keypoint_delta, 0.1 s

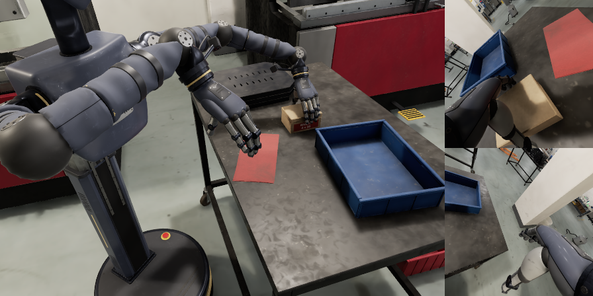R -11 420 572, 0 100 0, 84 0 -54, 96, tips 15 -12 123, 21 106 124, 4 106 125, -13 107 122, -28 104 102. L 258 711 1108, 0 100 0, -22 0 97, 96, tips 16 24 116, 21 -118 117, 4 -118 118, -13 -119 114, -27 -113 96. Camera 1616, -5 61 79, 100 8 0

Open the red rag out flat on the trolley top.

R500500500 L500479500500500500500500500t500500500i500500501m500500500r500500500l499497497
